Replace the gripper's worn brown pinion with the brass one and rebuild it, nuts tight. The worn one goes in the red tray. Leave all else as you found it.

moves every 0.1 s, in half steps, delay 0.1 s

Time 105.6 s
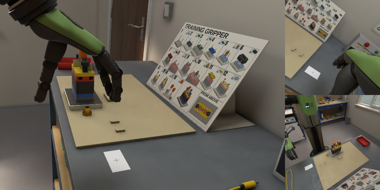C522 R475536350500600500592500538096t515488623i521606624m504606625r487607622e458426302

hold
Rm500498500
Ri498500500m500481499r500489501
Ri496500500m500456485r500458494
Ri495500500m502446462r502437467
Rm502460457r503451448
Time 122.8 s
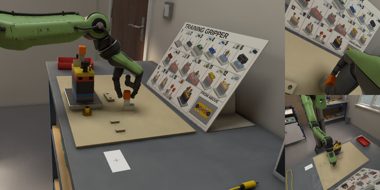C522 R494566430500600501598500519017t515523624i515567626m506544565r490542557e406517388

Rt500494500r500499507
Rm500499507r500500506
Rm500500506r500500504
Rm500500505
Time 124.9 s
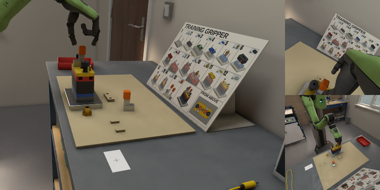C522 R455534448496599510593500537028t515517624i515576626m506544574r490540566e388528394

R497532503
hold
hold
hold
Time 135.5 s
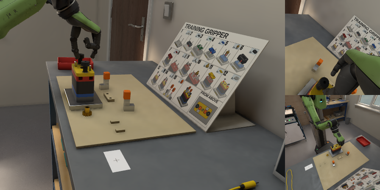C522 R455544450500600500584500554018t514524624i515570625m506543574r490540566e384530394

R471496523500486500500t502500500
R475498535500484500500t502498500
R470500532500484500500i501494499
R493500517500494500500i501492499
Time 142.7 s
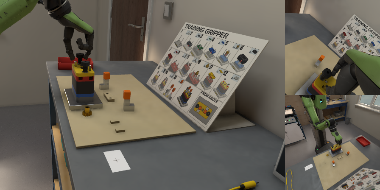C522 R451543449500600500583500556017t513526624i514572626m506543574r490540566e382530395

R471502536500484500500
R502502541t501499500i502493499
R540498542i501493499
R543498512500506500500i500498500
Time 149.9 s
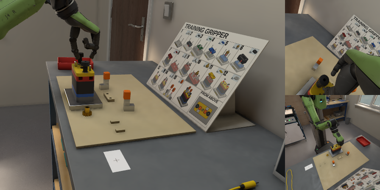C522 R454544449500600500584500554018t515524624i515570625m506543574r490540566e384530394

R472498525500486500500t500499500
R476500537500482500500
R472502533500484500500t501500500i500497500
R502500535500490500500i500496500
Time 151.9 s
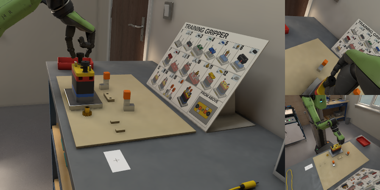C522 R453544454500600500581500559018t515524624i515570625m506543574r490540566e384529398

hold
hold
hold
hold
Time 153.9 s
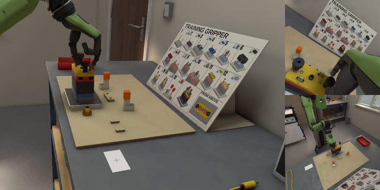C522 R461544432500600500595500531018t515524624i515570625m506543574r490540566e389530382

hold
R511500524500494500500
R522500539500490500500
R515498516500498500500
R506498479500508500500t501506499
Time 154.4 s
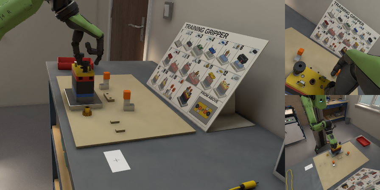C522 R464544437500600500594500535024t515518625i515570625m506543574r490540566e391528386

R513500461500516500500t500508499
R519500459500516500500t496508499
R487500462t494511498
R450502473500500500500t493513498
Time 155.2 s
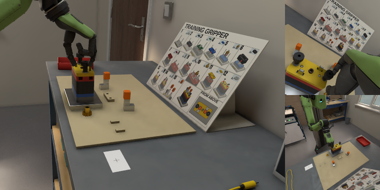C522 R458543431500600500595500531018t514526624i514575626m506543574r490540566e387531381

R514500540i501493499
R550498529500500500500i501495499
R546500499500508500500i500499500
R520502469500514500500
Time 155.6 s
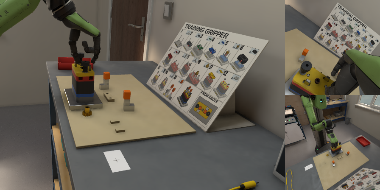C522 R463543438500600500593500536018t515523625i515569625m506543574r490540566e391528386

R514500456500518500500
R516502456500516500500t493503499
R486502460t490507498
R450502471500500500500t492512498
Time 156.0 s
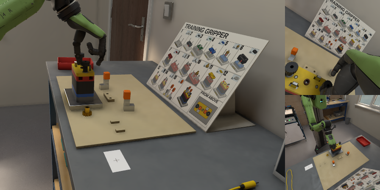C522 R465543430500600500597500525024t517518625i515570625m506543574r490540566e391529380

R454500501500492500500t498505499
R480498531500486500500t501500500
R486498544500482500500t502498501
R482500545500482500500t502498501
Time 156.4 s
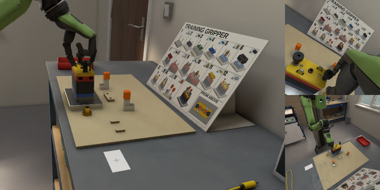C522 R458543431500600500595500531019t513525624i514575626m506543574r490540566e387531381

R514500540i502493499
R552500528500500500500
R546500499500508500500i500499500
R519502467500514500500
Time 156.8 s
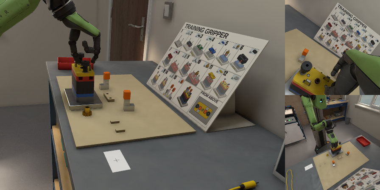C522 R463543438500600500593500536018t515523625i516569625m506543574r490540566e391528386

R514500456500518500500
R518500461500516500500t492502499
R501502483500504500500t490507499
R479502506500490500500t491512498
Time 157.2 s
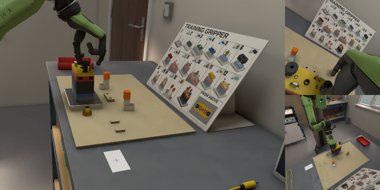C522 R465543431500600500597500525026t517516625i515569625m506543574r490540566e392528381

R473502514t496510498
R482500510500494500500t498508499
R492498502t501505499
R498500501t502502500
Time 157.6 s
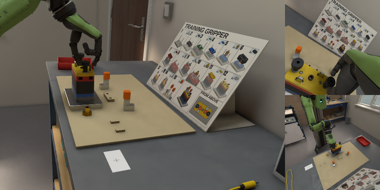C522 R461543433500600500595500531014t511527623i515569625m506543574r490540566e389530382

hold
R501500502t503499501
Rt503499501
Rt503499500
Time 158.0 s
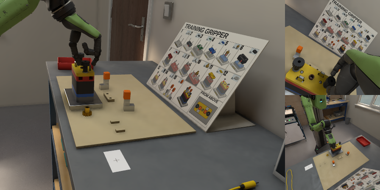C522 R461543433500600500595500531015t513527624i515569625m506543574r490540566e389530382

R499500496t502499500
R487500477500506500500t502498500
R476500463500510500500t500498500
R483500486500502500500
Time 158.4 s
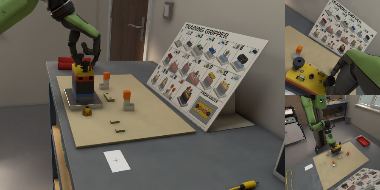C522 R460543430500600500596500528017t516525624i515571625m506543574r490540566e388531378

R494500523500490500500i500498500
R487500541500482500500
R482500543500482500500i501494499
R513500538
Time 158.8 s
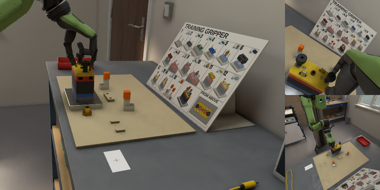C522 R457544433500600500594500535020t515524624i514575626m506543574r490540566e386531383

R552498528500500500500i501495499
R548500498500508500500i500500501
R520502469500514500500i500501500
R513500459500516500500
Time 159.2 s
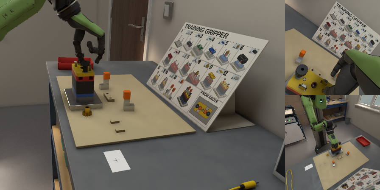C522 R464543436500600500594500534019t520523624i515569626m506543574r490540566e391528384

R514500458500516500500t492502500
R486502460t489507499
R451504471500500500500t491511499
R456502501500490500500t498505499
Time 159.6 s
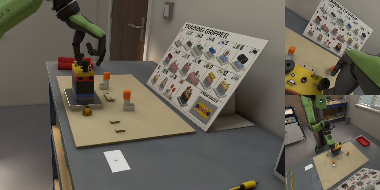C522 R462544428500600500597500525019t514523624i515569625m506543574r490540566e389530378

R478496532500484500500t502500500
R484498544500482500500
R482502543500482500500i501495500
R515500537i501492500
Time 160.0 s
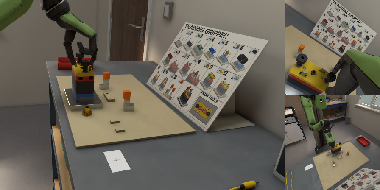C522 R457544433500600500594500535020t514525624i514575626m506543574r490540566e386531383

R552498528500502500500
R546500499501510502500i500499500
R518502470500514500500i500501500
R514500456499516498500
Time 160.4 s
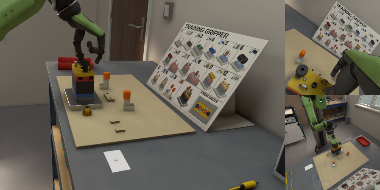C522 R464543437499600500594501533018t519523624i515569626m506543574r490540566e391528385

R516500456499516498500
R486502460t490506499
R452504473500500500500t491510499
R455502503500492500500t498504500
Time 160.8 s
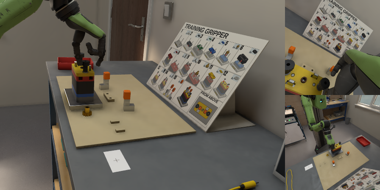C522 R462543428500600500597500525019t514523624i515570626m506543574r490540566e389530378

R478498532500486500500t501501500
R484498544500482500500t503499500
R484502543498482501500i501495499
R515500537i501492499
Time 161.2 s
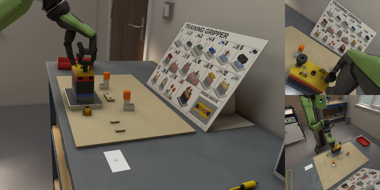C522 R457543433500600500594500535020t514524624i514575626m506543574r490540566e386531383

R552498526500502500500
R546498499502510499500i500499500
R518502470500514500500i500501500
R512500457500516500500
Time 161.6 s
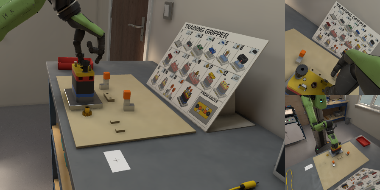C522 R464543436500600500594500533019t519523625i515569625m506543574r490540566e391528384

R516500457500516500500t493502500
R486502460t490506499
R451504471500500500500t491511498
R456502501500490500500t498505499
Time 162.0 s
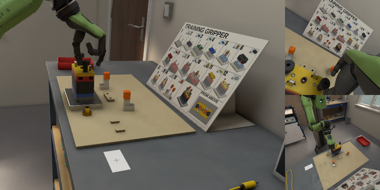C522 R462543428500600500597500525019t514523624i515570625m506543574r490540566e389530378

R480498531500484500500t501500500
R486498544500482500500t503499501
R482500545500482500500
R514500540t501499500i501493499
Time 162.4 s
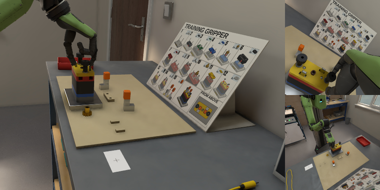C522 R458544433500600500594500535020t514524624i514575626m506543574r490540566e386531383

R552498526500502500500
R546498499501510502500i500499500
R520502469500514500500
R514502456499516498500
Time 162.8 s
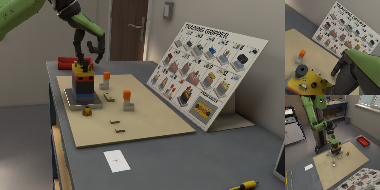C522 R464543437499600500594501533019t519522624i515569625m506543574r490540566e391528385

R514502456499516498500t492502500
R484502461t489507499
R451502471500500500500t491511499
R456502501500492500500t498505499
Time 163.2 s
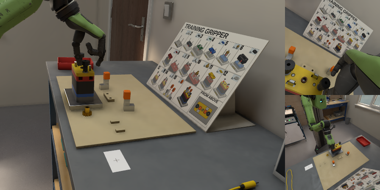C522 R462543428500600500597500525019t514523624i515570625m506543574r490540566e389530378

R480498531500486500500t502500500
R484498544498482501500
R482502543499482502500
R515502537i502493499
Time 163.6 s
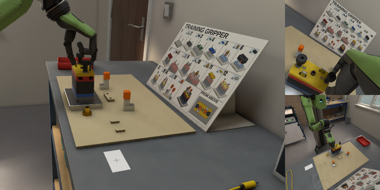C522 R457543433500600500594500535020t514524624i514575626m506543574r490540566e386531383

R552498528500500500500
R546498499502508499500i500499500
R518502470502514499500i499501500
R512500457500516500500
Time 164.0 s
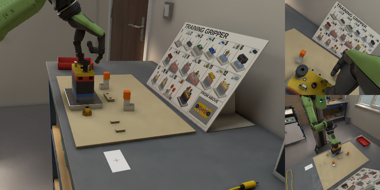C522 R464543437500600500594500534019t519523624i516569625m506543574r490540566e391528385

R516500456500516500500t493501500
R486502460t489506499
R451504471500500500500t491511498
R456502501500490500500t498505499
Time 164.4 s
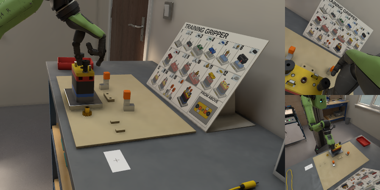C522 R462543428500600500597500525019t514523624i515570625m506543574r490540566e389530378

R480498531500486500500t502500500
R486498542500482500500
R481502539500482500500i501495500
R502500514500496500500i502493500
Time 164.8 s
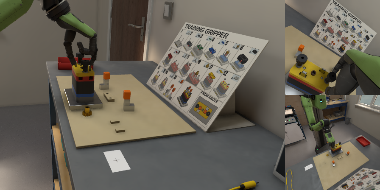C522 R457543433500600500594500535020t514524624i514575626m506543574r490540566e386531382

R529498491500510500500i501495500
R529498487500510500500i500499500
R515502493500506500500
R504502499500502500500
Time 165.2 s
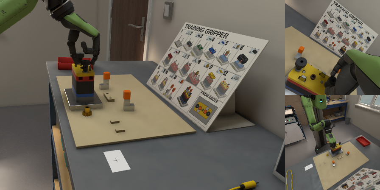C522 R461543433500600500595500532017t515524624i515569626m506543574r490540566e389530382

hold
hold
R499498498
R507500510500498500500
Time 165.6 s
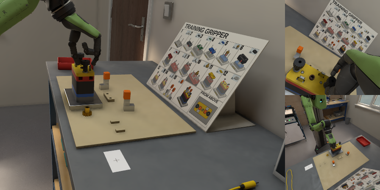C522 R461543433500600500595500531017t515524624i515569626m506543574r490540566e389530382

R519500534500492500500
R519498530500494500500
R509500495500504500500
R509500466500514500500t501506500
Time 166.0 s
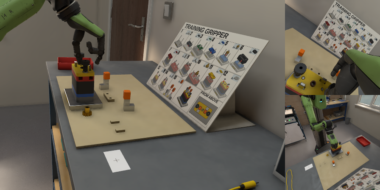C522 R464543437500600500594500534023t515519625i515569626m506543574r490540566e391528385

R520500456500516500500t499507500
R505500461500512500500t495508499
R465502467t494513498
R448502486500496500500t497510498
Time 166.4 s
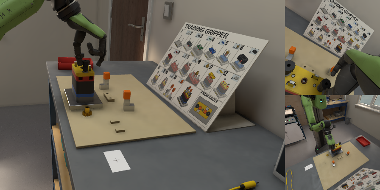C522 R464543429500600500597500525019t516523625i515569626m506543574r490540566e390530379

R467500516500488500500t499501500
R486498538500484500500t501497501
R482500545500480500500t501496501
R496502541500484500500i502493499
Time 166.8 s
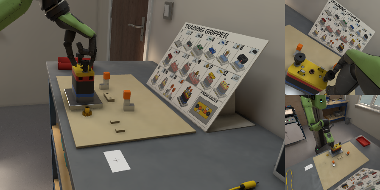C522 R458543432500600500594500533019t515526624i514575626m506543574r490540566e386531382

R536500535500496500500i501492499
R553498515500506500500i500498500
R530500483501512502500
R513500461500516500500i500501500
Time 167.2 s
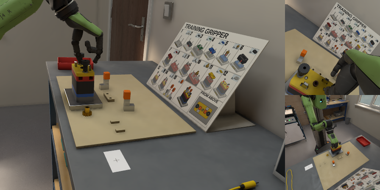C522 R464543437500600500594500535019t517523625i515569625m506543574r490540566e391528385

R518500455499516498500
R502502460499512498500t491504499
R464502465500504500500t490510498
R450502486500496500500t495508498
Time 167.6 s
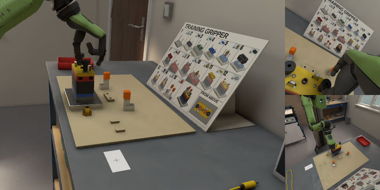C522 R464543429500600500597500525020t515521625i515569625m506543574r490540566e390530378

R470500517500488500500t500502500
R485498540498484501500t502499501
R480500546499480502500
R496502541501486502500i501494499
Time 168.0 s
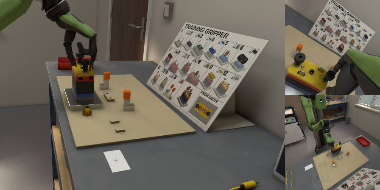C522 R458543432500600500594500533020t514524624i514575626m506543574r490540566e386531382

R538500535500496500500t501500500i501493499
R552498514500506500500i500498500
R530500481500512500500
R513500461500516500500i500501500
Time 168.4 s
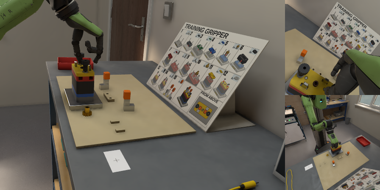C522 R464543437499600500594501534019t517523625i515569625m506543574r490540566e391528385

R518500457499516498500t495502499
R504502459499512498500t491504499
R464502465t490510498
R448502486500496500500t495508498
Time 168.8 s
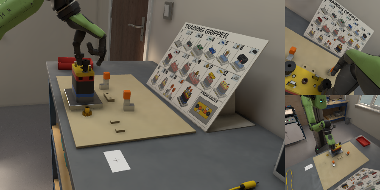C522 R464543429500600500597500525021t515521625i515570625m506543574r490540566e390530378

R468500518500488500500t500502500
R485498540500484500500t503499501
R482500545500482500500i501496500
R496502541498484501500
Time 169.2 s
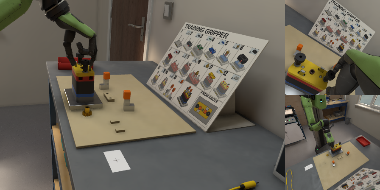C522 R458543432500600500594500533020t514524624i514576626m506543574r490540566e386531382

R533500534498494501500i501492499
R548498513500506500500i500498500
R528500481502512499500i499500500
R513500461500516500500
